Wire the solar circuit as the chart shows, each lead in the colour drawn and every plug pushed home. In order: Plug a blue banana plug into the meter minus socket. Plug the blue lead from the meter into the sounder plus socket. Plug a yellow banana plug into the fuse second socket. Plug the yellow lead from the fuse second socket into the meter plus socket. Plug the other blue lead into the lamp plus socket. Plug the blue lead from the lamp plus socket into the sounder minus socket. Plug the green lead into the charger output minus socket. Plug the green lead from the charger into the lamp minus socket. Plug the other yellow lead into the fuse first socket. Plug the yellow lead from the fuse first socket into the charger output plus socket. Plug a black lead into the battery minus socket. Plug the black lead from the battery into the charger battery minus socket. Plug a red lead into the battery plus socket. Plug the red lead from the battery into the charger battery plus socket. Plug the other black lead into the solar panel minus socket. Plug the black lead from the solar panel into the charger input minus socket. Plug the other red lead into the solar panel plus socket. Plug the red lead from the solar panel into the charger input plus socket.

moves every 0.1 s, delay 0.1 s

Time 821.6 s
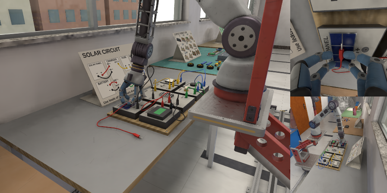C522 R481600480473595483582514444022t518480630i518518628m482517647r482483646e520450475

Rm500504500
Rm500505500
Rm500504501
hold
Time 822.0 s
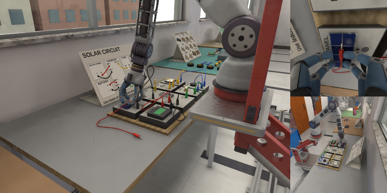C522 R481600480473595483582514444022t518480631i518518628m482520646r482483646e520450475

Rm500501502
Rm500499502
Rm500498502
Rm500497501
R499500501501500500500m500497500
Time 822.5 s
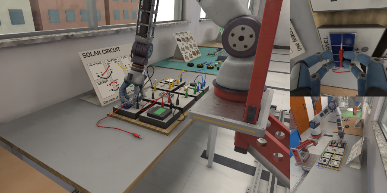C522 R482599480473595483582513444022t518480631i518518628m482518648r482483646e520449475

R498497501502500500500m500497499
R498493502504500499500m500499498
R497489502507500499500m500501499
R497487503511499498500
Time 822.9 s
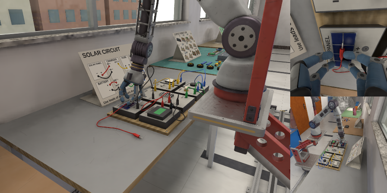C522 R481598481473595486582515445022t518480631i518518628m482515646r482483646e521447472

R497489503514498496500m500502500
R498492504517497495500
R497494503518497494500m500501500
R498494502518497494500
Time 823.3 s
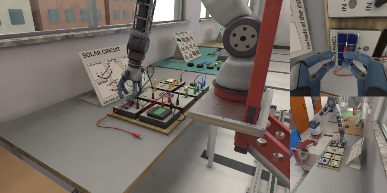C522 R480594483478597505585521451022t518480630i518518628m482517646r482483646e520443463

R497494502518497493500
R498494502518497492500
R499494501517499492500
R500495501516500492500
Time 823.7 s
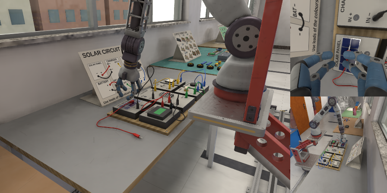C522 R479591484487595528589524461022t518480630i518518628m482517646r482483646e516442453

R500496499516502491500
R501498498516503490500
R502499498515503490500
R502499499515504490500
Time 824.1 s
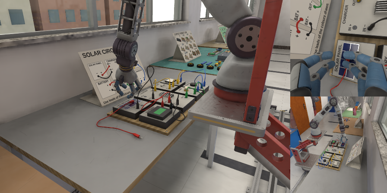C522 R480589485499587549590521463022t518480630i518518628m482517646r482483646e509446445

R501499498515504490500
R501499496514505489500
R502499497514506488500
R502500497513507488500
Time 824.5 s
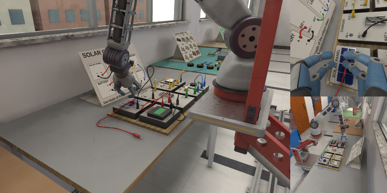C522 R481588484515575565591516461022t518480630i518518628m482517646r482483646e501453438

R501501497513507488500
R501502497512508487500
R501502497512509487500
R502502497511510488500
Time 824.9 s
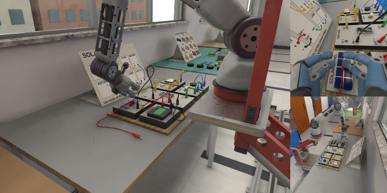C522 R482588483534558574588508454022t518480630i518518628m482517646r482483646e493464434

R502503496509510489500
R501504496506509491500
R501504496504507493500
R501504497503505495500
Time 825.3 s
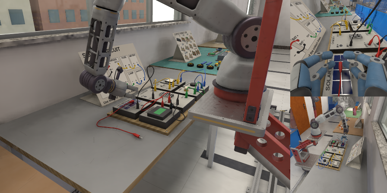C522 R484589482551544574582501443022t518480630i518518628m482517646r482483646e487475433

R501503498502503497500
hold
hold
hold
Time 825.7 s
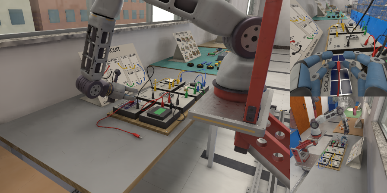C522 R484590481555540573580500440022t518480630i518518628m482517646r482483646e486477433

R500501500
R500503500500499500500
R500505501
R500506502
R500506502500499500500
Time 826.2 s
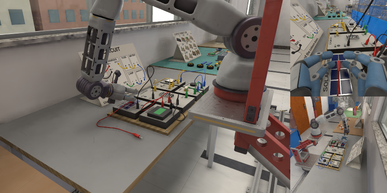C522 R484591481554540574581500441022t518480630i518518628m482517646r482483646e486479433

R501507501
R501506501
R500506501500499500500
R500505500
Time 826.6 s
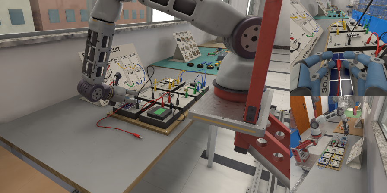C522 R484594482553540574581500442022t518480630i518518628m482517646r482483646e485480433

R500506500
hold
R500503501
hold
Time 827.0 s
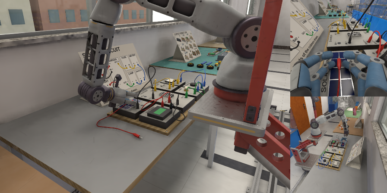C522 R484596482553540575582500442022t518480630i518518628m482517646r482483646e484482433

R500502500
R500502500
R500502500
R500500500r500499501
Rm500501501
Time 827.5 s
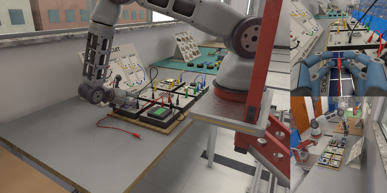C522 R484596482553540575582500442022t518480630i518518628m482518646r482483646e484482433

Rr500498501
hold
Rr500498500
hold
Rm500500499
Rr500499499
R500501500r500500499
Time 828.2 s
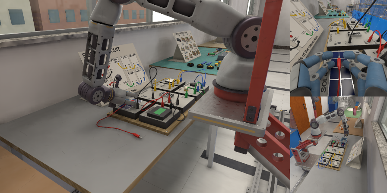C522 R484596482553540575582500442022t518480630i518518628m482518646r482481646e484482433

Rr500501499
R500501500r500502500
Rm500500501r500503501
Rm500500502r500504501
Rr500504501
Rr500504501
Rr500503500
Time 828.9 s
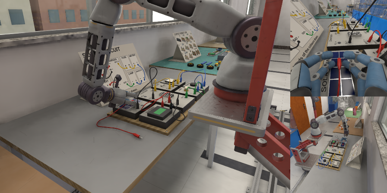C522 R484596482553540575582500442022t518480631i518518628m482518647r482483647e484482433

hold
hold
hold
Rm500495499r500505499
Rm500485494r500515494
